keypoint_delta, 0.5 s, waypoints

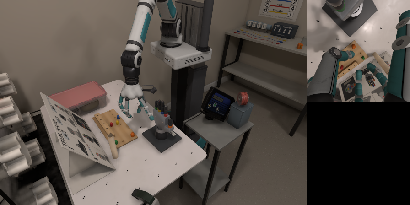R -120 568 690, -6 99 -15, -84 -13 -53, 44, tips 0 -30 147, 113 -37 129, 17 24 147, -18 24 147, -113 -37 129. Base. Camera 743, -2 60 80, 100 3 0

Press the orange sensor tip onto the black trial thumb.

R475607485521495537511512534t500500500i500500500m500500500r500500500l499500499 B500500500
